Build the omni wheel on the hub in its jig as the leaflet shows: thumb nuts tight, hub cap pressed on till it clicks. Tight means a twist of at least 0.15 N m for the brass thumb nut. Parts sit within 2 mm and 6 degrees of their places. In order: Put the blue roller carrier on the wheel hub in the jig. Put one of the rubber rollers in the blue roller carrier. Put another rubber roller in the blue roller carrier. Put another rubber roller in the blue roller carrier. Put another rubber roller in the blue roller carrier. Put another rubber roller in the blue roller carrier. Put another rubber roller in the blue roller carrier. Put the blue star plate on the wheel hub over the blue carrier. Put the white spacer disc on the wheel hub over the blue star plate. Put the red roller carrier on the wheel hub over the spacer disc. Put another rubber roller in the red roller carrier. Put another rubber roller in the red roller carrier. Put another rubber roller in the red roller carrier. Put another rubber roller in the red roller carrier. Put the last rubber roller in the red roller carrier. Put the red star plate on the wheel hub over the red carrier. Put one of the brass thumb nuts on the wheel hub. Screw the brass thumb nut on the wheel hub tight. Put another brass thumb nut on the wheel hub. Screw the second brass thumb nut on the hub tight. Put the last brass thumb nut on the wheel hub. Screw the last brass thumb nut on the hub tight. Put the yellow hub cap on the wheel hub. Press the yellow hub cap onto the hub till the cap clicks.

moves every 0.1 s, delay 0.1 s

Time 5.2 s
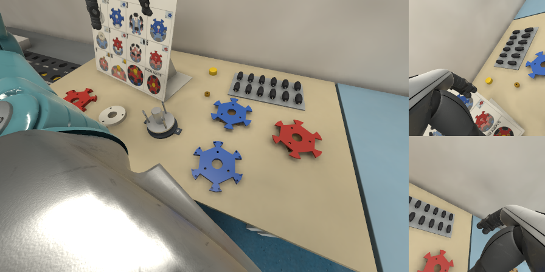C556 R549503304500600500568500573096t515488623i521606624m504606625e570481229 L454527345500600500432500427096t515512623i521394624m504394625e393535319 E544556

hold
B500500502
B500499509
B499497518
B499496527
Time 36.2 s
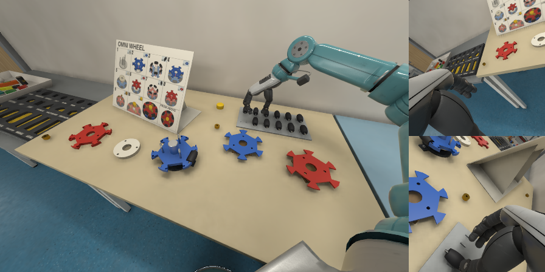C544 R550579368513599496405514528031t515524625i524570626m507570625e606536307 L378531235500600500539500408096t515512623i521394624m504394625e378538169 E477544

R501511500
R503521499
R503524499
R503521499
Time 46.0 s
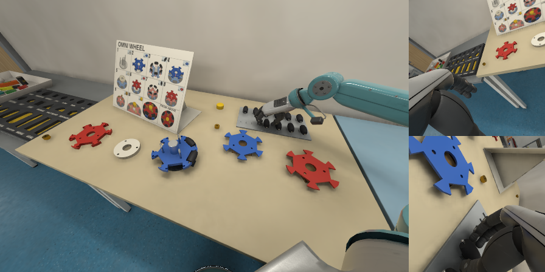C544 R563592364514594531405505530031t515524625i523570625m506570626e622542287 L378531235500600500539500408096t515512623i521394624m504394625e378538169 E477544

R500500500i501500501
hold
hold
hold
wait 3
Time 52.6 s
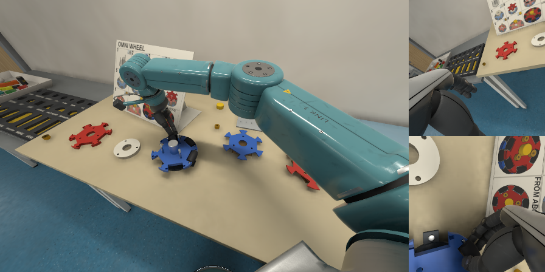C544 R470587338543577453485557581019t515530624i524564625m506564625e523534318 L378531235500600500539500408096t515512623i521394624m504394625e378538169 E477544

R499499501t500499500i500501500m500501500
R499498501t500498500i500502500m500502500
R497495503t500498500i500503500m500503500
R495491505t500497500i500503500m500503500
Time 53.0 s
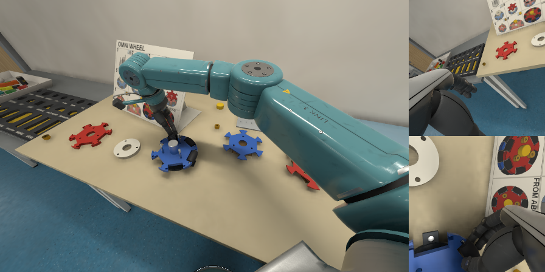C544 R470586338543577453486557581023t515528624i524565625m506566625e522534318 L378531235500600500539500408096t515512623i521394624m504394625e378538169 E477544

R493487507t500497500i500504500m500504500
R492483509501499500500t500497500
R495473507502497501500
R501465502502494502500i499501500
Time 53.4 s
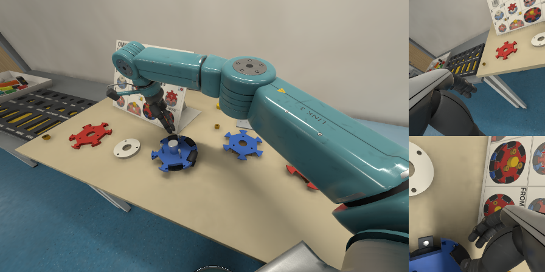C544 R467580342543577454485557581030t515525624i524569625m506570626e517532315 L378531235500600500539500408096t515512623i521394624m504394625e378538169 E477544

R514472493502493503500e528481511
R525486484502492504500e547485519
R531493480503492504500e552490519
R536496484503490505500e555488514
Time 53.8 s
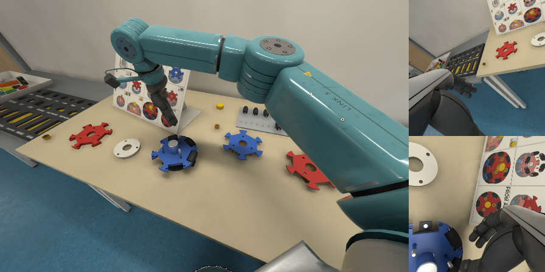C544 R474571338544581462473553581031t515524624i524570626m506570626e527525319 L378531235500600500539500408096t515512623i521394624m504394625e378538169 E477544

R545498496503487507500e565491511
R553501512503484509500e571499508
R554505530503481510500e572508503
R551507542503480510500e565518499
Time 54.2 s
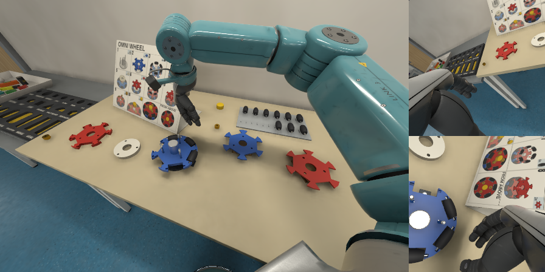C544 R492570340541588475452544576031t515524624i523570625m506570626e553522324 L378531235500600500539500408096t515512623i521394624m504394625e378538169 E477544

R549508546503480510500
R550508546502481511500
R550508546501481511500
R550508547501481511500
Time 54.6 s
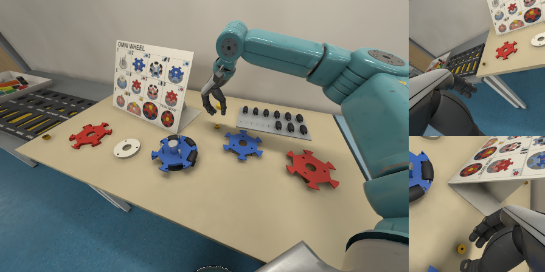C544 R512574359532594489427532560031t515524624i523570626m506570626e578530322 L378531235500600500539500408096t515512623i521394624m504394625e378538169 E477544

R549509547501481510500
R549509546500483509500
R546508545500485508500
R541507540500487507500
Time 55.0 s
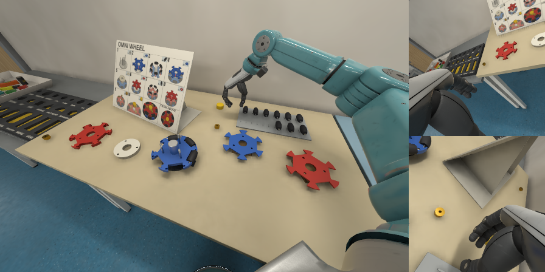C544 R532577379520598495410520539031t515524624i523570626m506570626e588537319 L378531235500600500539500408096t515512623i521394624m504394625e378538169 E477544

R533506532500490505500
R523504522500494503500
R511501511
R503500503
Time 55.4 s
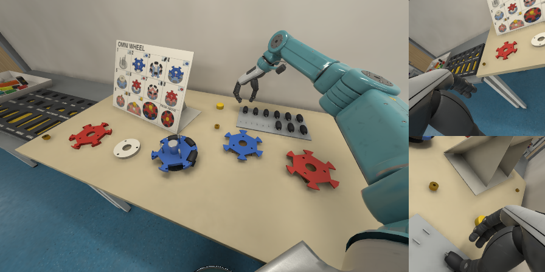C544 R544579390513599496405513528031t515524624i523570626m506570626e581539322 L378531235500600500539500408096t515512623i521394624m504394625e378538169 E477544

hold
hold
R502510500500500499500e503501499
R503520499e505506499
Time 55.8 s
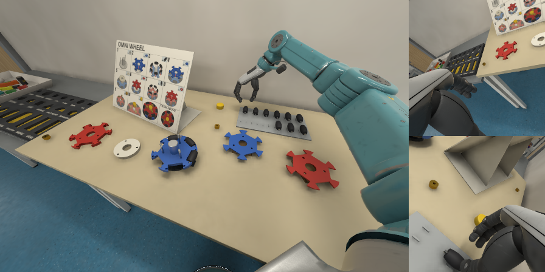C544 R544580391513599496405514528031t515524624i523570626m506570626e580539322 L378531235500600500539500408096t515512623i521394624m504394625e378538169 E477544

R504525499e506509498
R503522499
R502518499
R502513499
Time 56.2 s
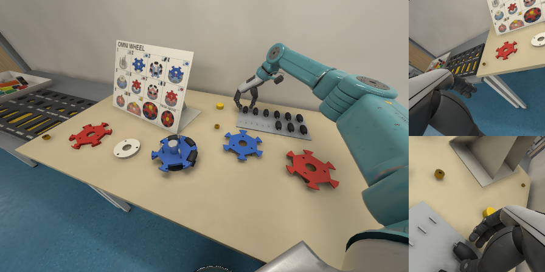C544 R546589391514599496405514528031t515524624i523570626m506570626e582542322 L378531235500600500539500408096t515512623i521394624m504394625e378538169 E477544

R501508500
hold
R500500500
hold
hold
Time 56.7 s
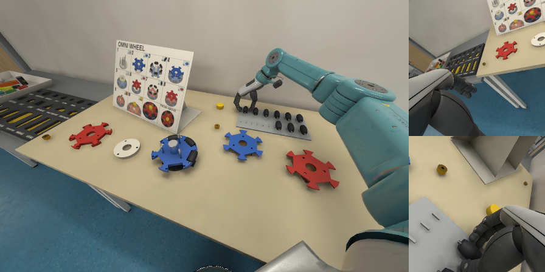C544 R546592391514599496405514528031t515524624i523570625m506570626e583544321 L378531235500600500539500408096t515512623i521394624m504394625e378538169 E477544

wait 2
Rt500503500i500498500m500497500
Rt500506500i500495500m500495500
Ri500495500m500495500
Rt500505500i500495500m500494500
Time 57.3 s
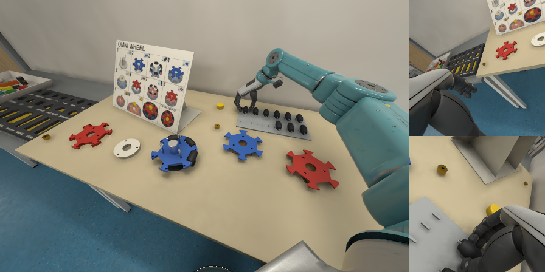C544 R546592391514599496405514528024t515528625i523567626m506567626e583544321 L378531235500600500539500408096t515512623i521394624m504394625e378538169 E477544

Rt500502500i500495500m500495500
Rt500503499i500499499m500499499
R500499500t501505498i500499499m500499498
R498491500t501508498i500497499m500497498
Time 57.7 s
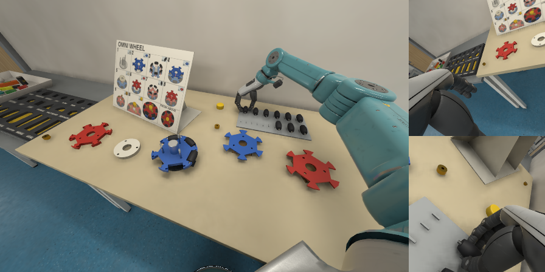C544 R546592391514599496405514528020t515529625i524564625m506564626e583544321 L378531235500600500539500408096t515512623i521394624m504394625e378538169 E477544

R495480498t501506499
R485472490500500499500t500505499
R476471480500501497500
R468479471500501495500
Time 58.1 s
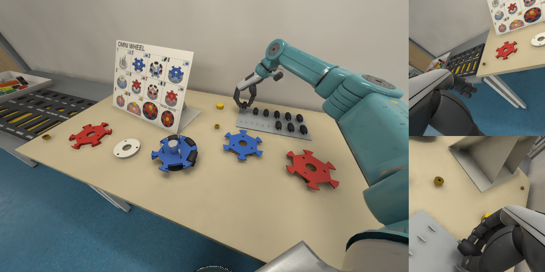C544 R542583388515599496405515528019t515530624i524564625m506564625e584541321 L378531235500600500539500408096t515512623i521394624m504394625e378538169 E477544

R464489464499501495500
R462496461499501495500e506493497
R461498461499501495500
R461498460499501494500
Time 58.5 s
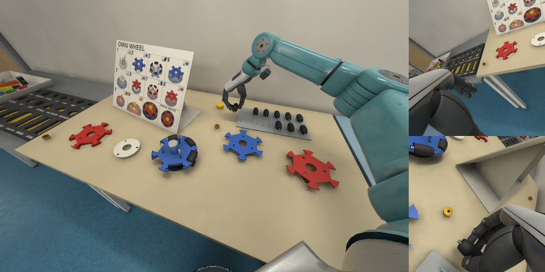C544 R528579373523597496407523529019t515529624i524564625m506564625e587538319 L378531235500600500539500408096t515512623i521394624m504394625e378538169 E477544

R461498460499501494500
R461498461499501493500
R460496463499501493500e476490508
R458493466499501493500e468486509
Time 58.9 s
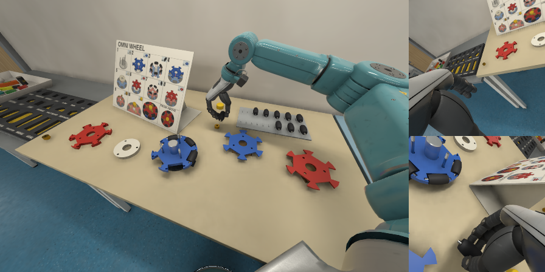C544 R512578357532595495410532531019t515529624i524564625m506564625e583535321 L378531235500600500539500408096t515512623i521394624m504394625e378538169 E477544

R456489469499501493500e460485509
R454486474499501493500e454484507
R452484478499501494500
R450486480499502494500
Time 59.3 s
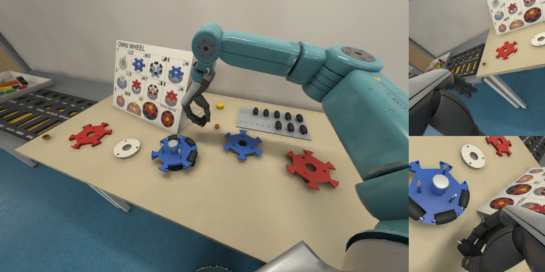C544 R494573345541591494415541532019t515529624i524564625m506564625e567529325 L378531235500600500539500408096t515512623i521394624m504394625e378538169 E477544

R449488481500501494500
R449493481500501494500
R449497480500501494500
R449501480500501494500e439494481
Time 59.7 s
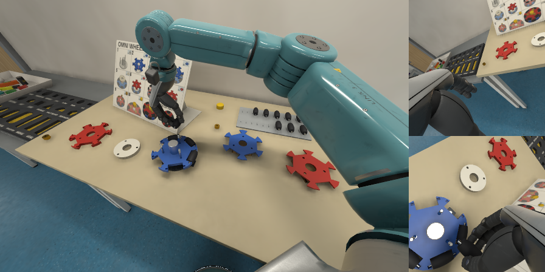C544 R473569336550586492419549533019t515529624i524564625m506564625e542525323 L378531235500600500539500408096t515512623i521394624m504394625e378538169 E477544

R451505481500501494500
R464518485500501496500
R481532489500500497500
R498533495500500498500
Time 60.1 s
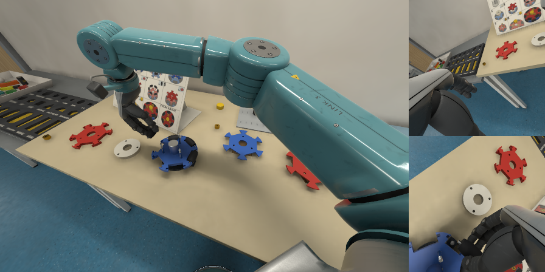C544 R456574329556582491424556534019t515529624i524564625m506564625e519525315 L378531235500600500539500408096t515512623i521394624m504394625e378538169 E477544

R508526496
R509515498
hold
Rt501506499m500498500
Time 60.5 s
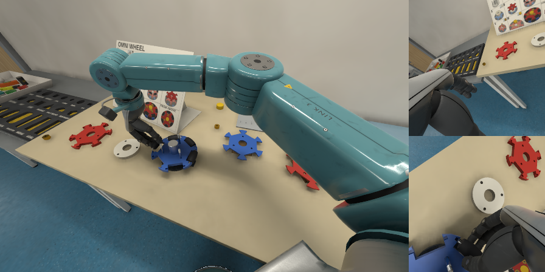C544 R458582327557581491425557534019t515529624i524564625m506564625e520531317 L378531235500600500539500408096t515512623i521394624m504394625e378538169 E477544

hold
hold
R500503501
R500506501500501500500
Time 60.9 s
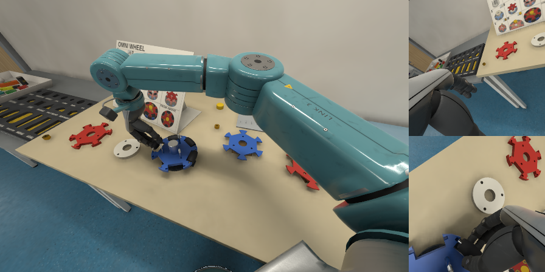C544 R458583327557581491425557534019t515530625i524564625m507564626e520531317 L378531235500600500539500408096t515512623i521394624m504394625e378538169 E477544

R500506500
R500504500
R500502499
R500502499499500500500
